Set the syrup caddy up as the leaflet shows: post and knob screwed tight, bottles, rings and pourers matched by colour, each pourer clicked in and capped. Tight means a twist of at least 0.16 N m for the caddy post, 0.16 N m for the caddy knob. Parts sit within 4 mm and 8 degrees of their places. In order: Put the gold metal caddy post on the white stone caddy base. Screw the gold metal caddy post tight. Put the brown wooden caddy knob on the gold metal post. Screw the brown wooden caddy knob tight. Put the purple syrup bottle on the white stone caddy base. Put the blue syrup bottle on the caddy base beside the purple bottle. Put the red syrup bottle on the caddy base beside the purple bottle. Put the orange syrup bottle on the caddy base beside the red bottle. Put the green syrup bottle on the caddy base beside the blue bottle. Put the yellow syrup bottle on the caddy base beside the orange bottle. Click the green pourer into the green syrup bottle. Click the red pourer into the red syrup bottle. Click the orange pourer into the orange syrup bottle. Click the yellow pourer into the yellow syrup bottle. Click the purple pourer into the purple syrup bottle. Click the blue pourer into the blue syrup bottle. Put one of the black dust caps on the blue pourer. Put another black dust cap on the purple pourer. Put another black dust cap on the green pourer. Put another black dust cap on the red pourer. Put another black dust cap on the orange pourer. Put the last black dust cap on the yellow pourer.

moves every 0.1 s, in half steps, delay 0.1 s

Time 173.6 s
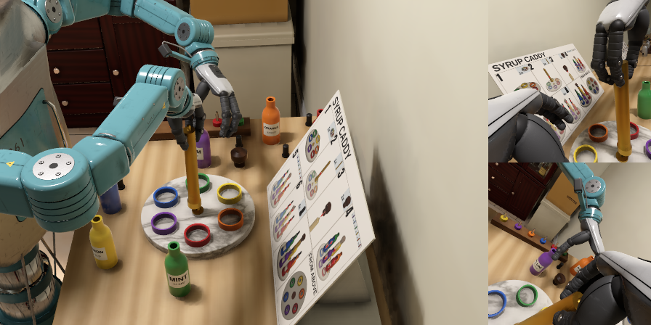C539 R466699513500600500533500594016t514531624i519561625m502562625e432651423 L475713542478583449422516561072t515497624i521410626m504410625e415675630

L505492518511516490500
L507492519511516490500
L507492519511516490500
L506492520511518490500
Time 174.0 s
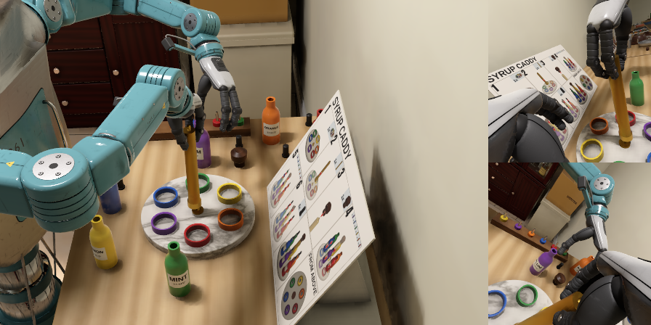C539 R466699513500600500533500594016t514531624i519561625m502562625e432651423 L476711546479589459431516571072t515497624i521410626m504410625e417675630

L506492520511518490500
L507492519511516490500
L509492519511516490500
L507492519510518492500
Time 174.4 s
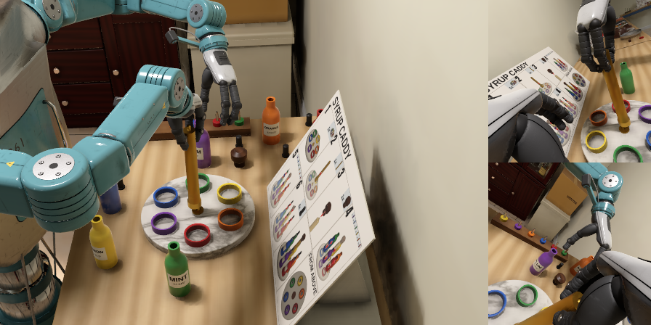C539 R466699513500600500533500594016t514531624i519561625m502562625e432651423 L478710551481593469442515580072t515497624i521410626m504410625e418674629

L505492518510518492500
L504494520511516490500
L504494520511516490500
L504492520511518490500
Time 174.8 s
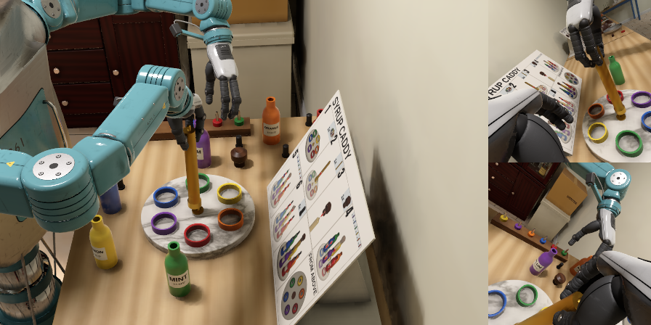C539 R466699513500600500533500594016t514531624i519561625m502562625e432651423 L479708556485597480455512589072t515497624i521410626m504410625e421674628

L505494518511518490500
L505494518511516490500
Rt504535484i500474488 L505494518510516492500
L505494518510518492500
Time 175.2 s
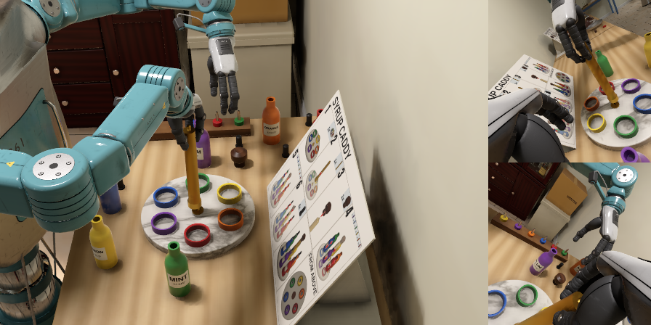C539 R466699513500600500533500594016t514531624i519561625m502562625e432651423 L480707560490599488466508594072t515497624i521410626m504410625e422674628

L505496518510516492500
Ri497479490m502487494 L505496518509514491500
Ri496482491m503485493 L504494515508512493500
L503494512507510494500
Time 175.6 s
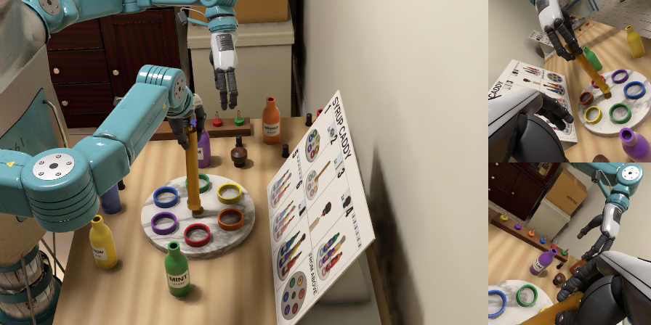C539 R466699513500600500533500594013t510532623i521557624m502564626e432651423 L482706564496600497479503598072t515497624i521410626m504410625e424673627

Rt510534485i500481491 L502498510504508495500
Rt506526487i502486494m500488495 L501500507503506497500
R500502500
Rt502491505i502508504m499505505 L502500501501502498500
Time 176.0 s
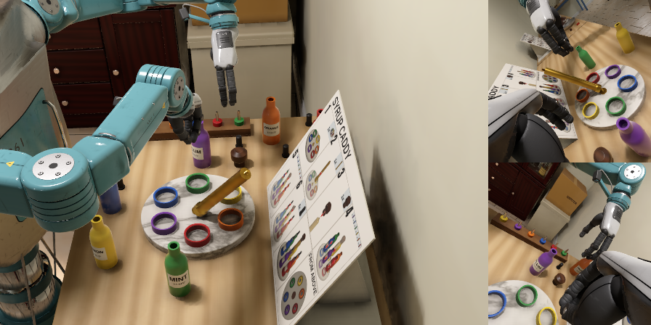C539 R466699513500600500533500594000t513545620i519551622m505553621e432651423 L482705566499600500484500599072t515497624i521410626m504410625e424673627

Rt502495505i501503503m500502504
Rt502497504m500500503
Rt501502501i500497500m500496500
Rt501503499i500496499m500499499
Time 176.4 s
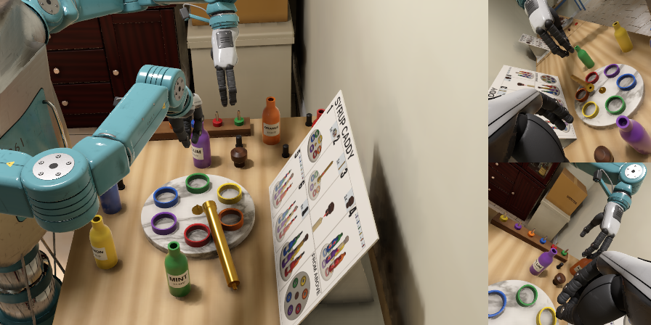C539 R466699513500600500533500594000t514540624i521555625m504555625e432651423 L483705566500600500485500599072t515497624i521410626m504410625e424673626

Rt502517493i499489495m500494497
R500498496t502515494i499491496m500496498
R502498492t501506498i499496499m500499500
R505494480t501493501i500505501m500506501
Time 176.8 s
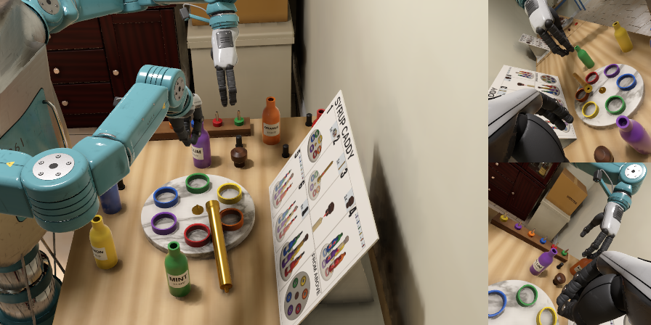C539 R466699513500600500533500594000t514545623i521552624m504551624e432651423 L483705566500600500485500599072t515497624i521410626m504410625e424673626

R506490468t501489501i500508500m500509501
R507484452t501491501i500506500m500506501
R509480438t500489501i500509501m500509501
R512478426t500495500i500504500m500504500
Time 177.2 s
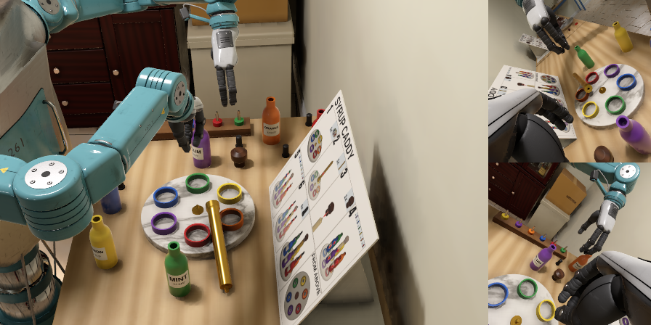C539 R467697507501600500533500594007t515536624i521558625m504559625e430651418 L483705566500600500485500599072t515497624i521410626m504410625e424673626

R514474423t500492500i500508500m500508500
R513474420t500497500i500503500m500503500e473490450
R514476416t500493500i500508500m500507500
R515482415499498502500t500496500i500504500m500503500
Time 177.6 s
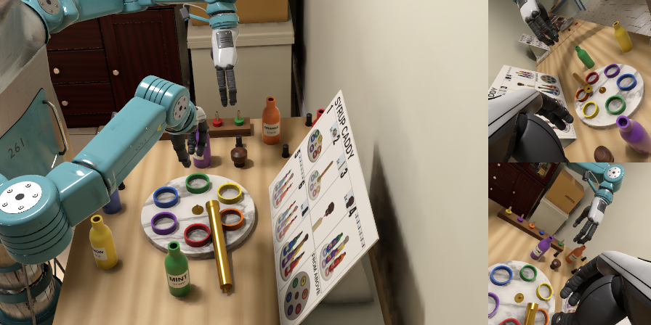C539 R470692490501600500533499594023t515528624i521566625m504566625e424650407 L483705566500600500485500599072t515497624i521410626m504410625e424673626

R518488414t500492500i500508500m500508500
R519492412t500497500i500503500m500503500
R517496411500498500500t500493500i500507500m500507500
R516498413t500489500i500510500m500510500e472500470
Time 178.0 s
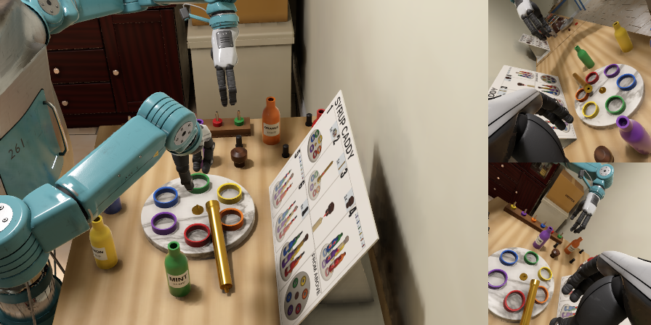C539 R473689472500600500532500595036t515522624i521573625m504573625e418651398 L483705566500600500485500599072t515497624i521410626m504410625e424673627

R518500414497498501500t501488500i500511500m500511500
R518498414498498499500
R516504413500498500500 L500500500
R517502415500498500500t500499500
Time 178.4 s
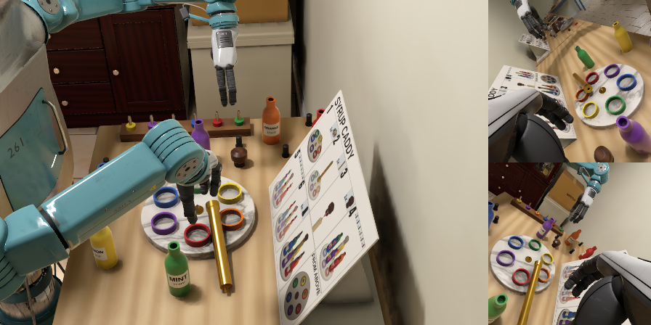C539 R477688451501600500530499595059t515510624i521584625m504584625e411652391 L483705566500600500485500599072t515497624i521410626m504410625e424673626

R517500420
R514496432497498501500
R511498443
R506498459500498500500
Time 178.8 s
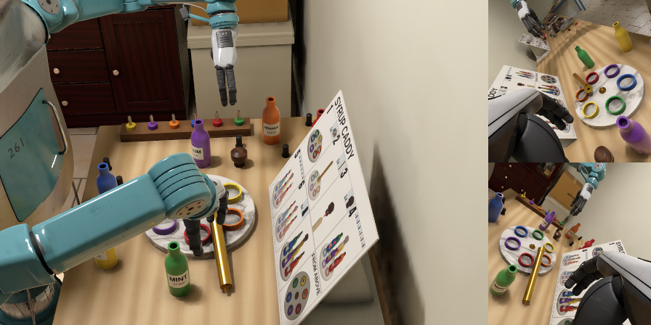C539 R480688436500600500529500596060t515509624i521584625m504584625e410653390 L483705566500600500485500599072t515497624i521410626m504410625e424673626

R502500472
R502500486e498492499
hold
R501500498
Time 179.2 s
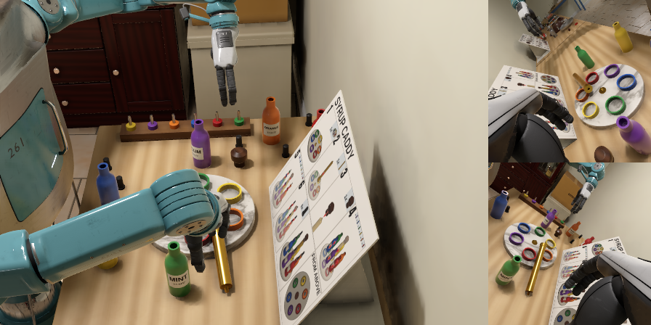C539 R480688430500600501528499596060t515509624i521584625m504584625e409653389 L483705566500600500485500599072t515497624i521410626m504410625e424673626

R500502500
hold
hold
L499500497500498500500
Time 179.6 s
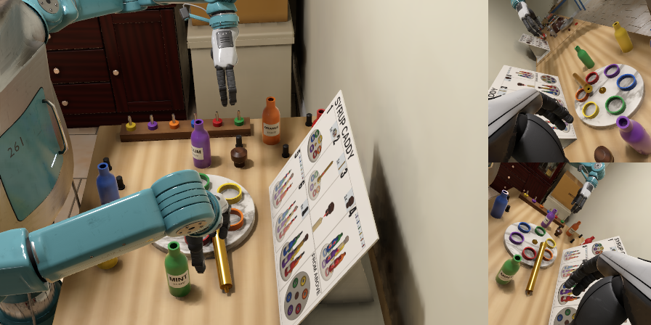C539 R480688429500600500528500596060t515509624i521584625m504584625e409652389 L483705566500600500485500599072t515497624i521410626m504410625e424673626

L500500496500496500500i500499500
L501500489500494500500t500499500i500500499
L500500485500492500500i500501500m500501500
L499502478500488500500t500496500m500502500
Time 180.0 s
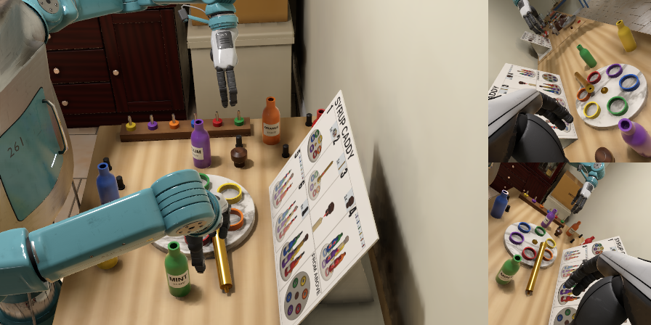C539 R480688430500600500528500596060t515509624i521584625m504584625e409652389 L483705565500600500481500598072t515497624i521410625m504410625e424673626

L501504474500486500500t500499500
L502502468500484500500t500497500i500503500
L502502463500480500500t500499500i500501500
L500502458500476500500t500497500m500501500
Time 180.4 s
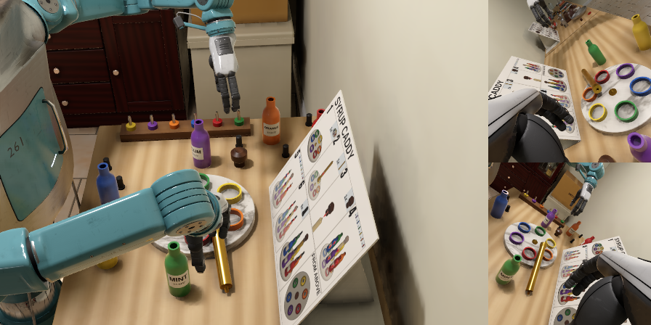C539 R480688430500600500528500596060t515509624i521584625m504584625e409652389 L483706558500600501468499595067t515494624i521412626m504411625e426675625

L499500455500476500500t500493500i500503500m500503500
L499500455498476499500t500499500i500501500m500501500
L499502453498474499500t500495500i500504500m500502500
L498504453500474500500t500503500i500500499m500501500
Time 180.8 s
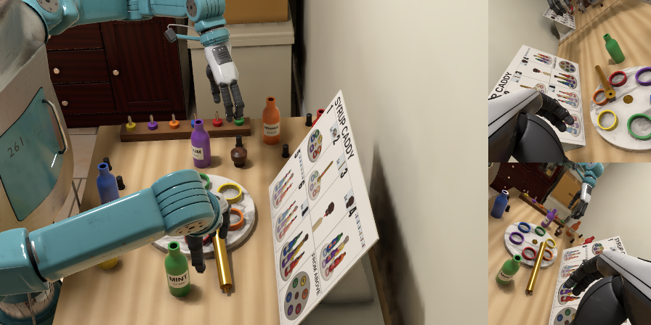C539 R480688430500600500528500596060t515509624i521584625m504584625e409652389 L483706549500600500454500589062t515490624i521414626m504413625e428677623

L499502453500476500500t500501500i500499500m501500500
L499502453500476500500t500502500i500499500m500501500
L499502455500474500500i500501500
L499500453500474500500
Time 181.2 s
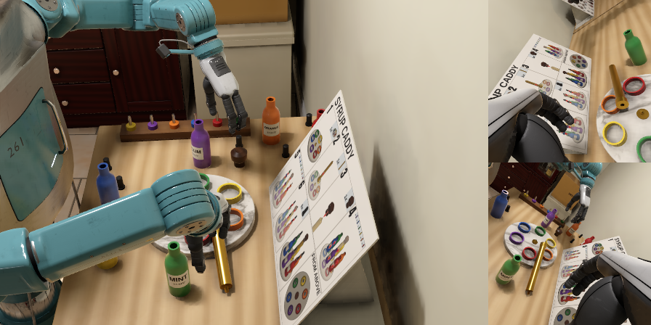C539 R480688430500600500528500596060t515509624i521584625m504584625e409652389 L482707539499600501438499579062t515491625i521414625m504414625e432681617

L499500453500474500500t500499500i500502500m500502500
L500500452500476500500t500496500i500502500
L500502452500476500500t500498500m500502500
L502500453498474499500t500496500i500503500
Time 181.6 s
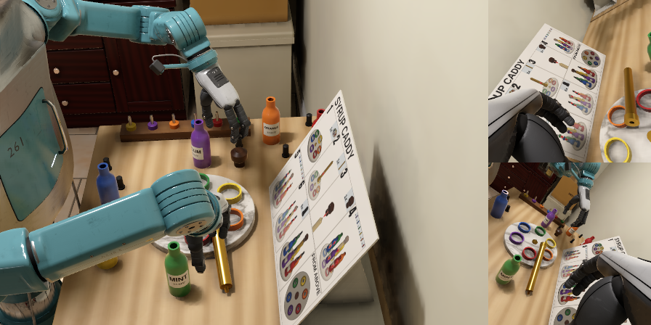C539 R480688430500600500528500596060t515509624i521584625m504584625e409652389 L482707529499600500424499566058t515489625i521416625m504416625e438686608

L501500454499474497500t500499500i500501500m500502500
L499500455501476498500t500497500i500503500
L499500455500476500500t500501500i500501500m500501500
L499502453500474500500t500501500m500501500
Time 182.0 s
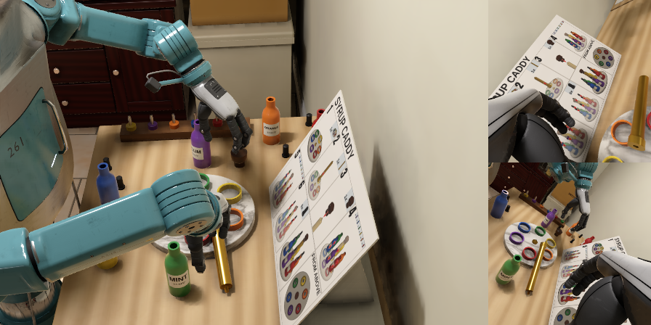C539 R480688430500600500528500596060t515509624i521584625m504584625e409652389 L482707519500600500414500550054t515487625i521419625m504418626e444689597

L500506452502474501500t500500499i500501500
L500508452502476501500t500499500m500501500
L501510454504478502500t500499500
L501516454504478502500m500501500e520502439
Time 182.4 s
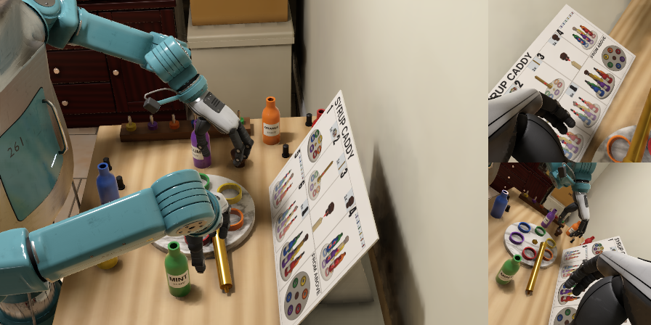C539 R480688430500600500528500596060t515509624i521584625m504584625e409652389 L482708509499600501406498533053t515487624i521420625m504418626e449692583

L501518454505478503500
L502522457507478503500t500499500m500501500
L501524459507478503500
L501526461507480503500t500496500i500503500m500502500
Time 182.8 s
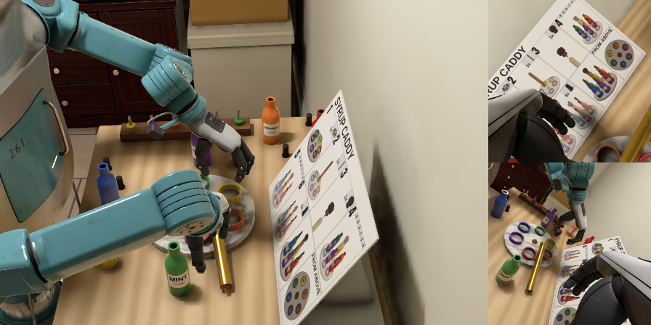C539 R481688430500600500528500596060t515509624i521584625m504584625e410653389 L482712500496600505402495517052t515487624i521420625m504419626e452692570

L501528461507480503500t500499500i500501500
L501530459509480504500t500496500i500503500e502490444
L500532456509482504500t500501500i499500500e505480445
L500530456509482504500t500501500i499500500e505476445
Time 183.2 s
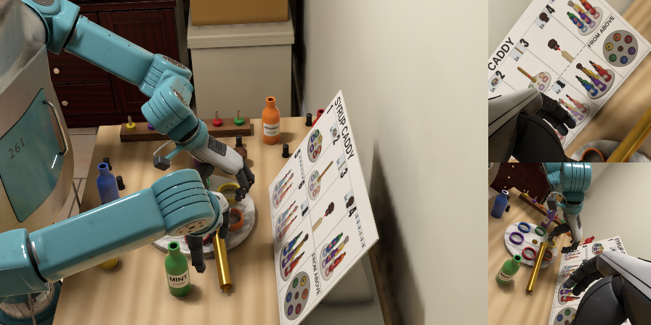C539 R480688430500600500528500596060t515509624i521584625m504584625e410653389 L482718491491599510400491502048t515484624i521422625m504421626e452692557

L499530455507480503500t500501500i500499500e502476444
L499530460507482503500e501476445
L499532464507484503500i501500500e498478453
L497538477505488503500e497486468
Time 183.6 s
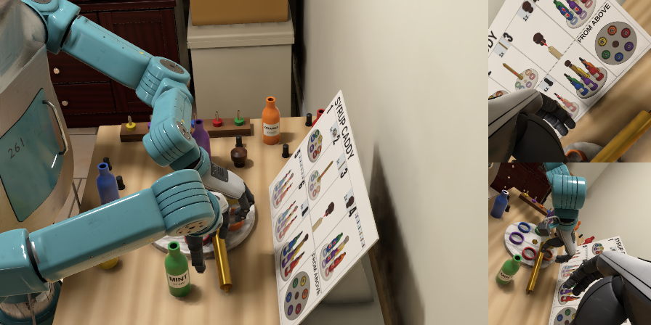C539 R480688430500600500528500596060t515509624i521584625m504584625e410652389 L482725482487598515401488488049t515485624i521421625m504421626e452687545

L497542488502492501500e497494483
L496540498500496500500
L497532503
L496522505
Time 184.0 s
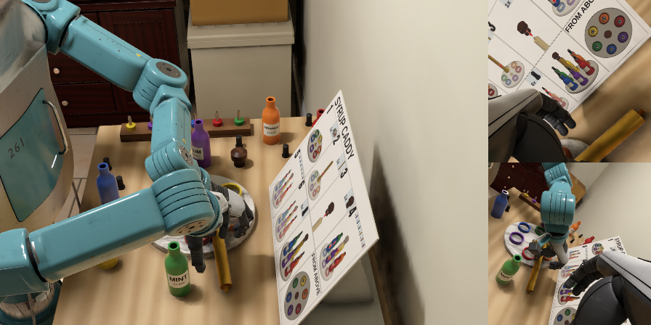C539 R480688430500600500528500596060t515509624i521584625m504584625e409652389 L481733480485598516402488482049t515485624i521421625m504421626e451685540

L497514503
L499506502
hold
L500500500
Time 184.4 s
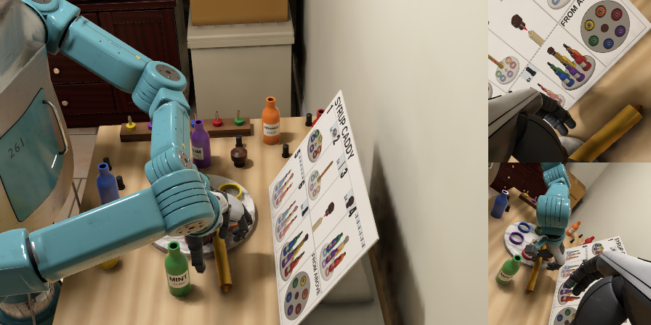C539 R480688430500600500528500596060t515509624i521584625m504584625e409652389 L481736481485598516402488482049t515485624i521421625m504421626e451687541

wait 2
L499504502m500501500
L499508502
L498516504502500501500t500495500i500503500m500502500
L497522505t500498500i500502500m500502500
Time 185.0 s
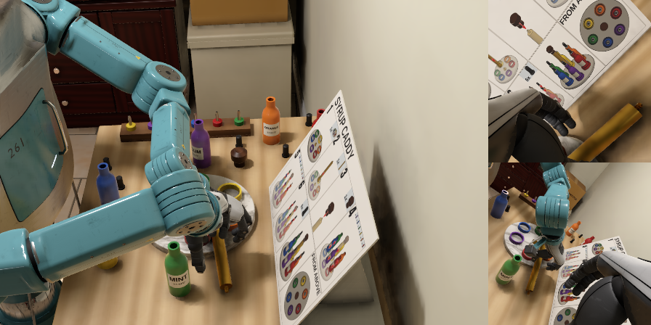C539 R480688430500600500528500596060t515509624i521584625m504584625e409652389 L481737481485598516402488482048t515485624i521421625m504422626e451688541

L495526506504500502500t500496500i500503500
L494526508t500491499i500506499m500505499
L495522506t500499500i500501500m500501500
L497520505t500493499i500505499m500504499
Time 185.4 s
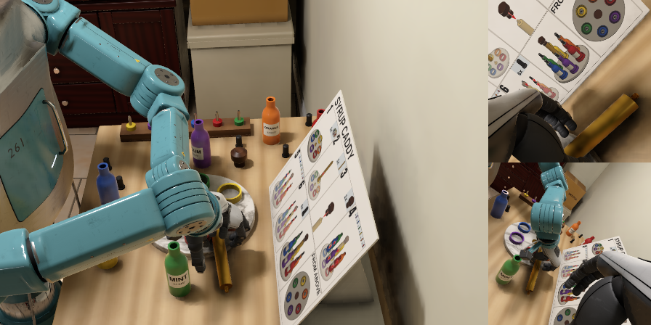C539 R480688430500600500528500596060t515509624i521584625m504584625e409652389 L480742482484597518402488482037t515478624i521427625m504425625e449690542

L498514504t500501500i500501500m500502500
L499510502t500496500i500502500
Lt500503501i500499501
hold
